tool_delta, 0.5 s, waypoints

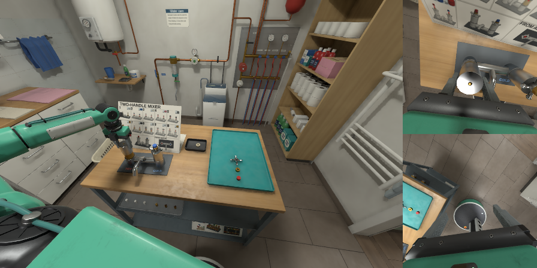R 522 340 114, 0 100 0, 57 0 -82, 110. L -415 518 511, 0 100 0, 100 0 -8, 54. Base. Camera 1483, 0 65 76, 100 0 0

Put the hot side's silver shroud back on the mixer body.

R500499500 L501501507500500500494 B500500500
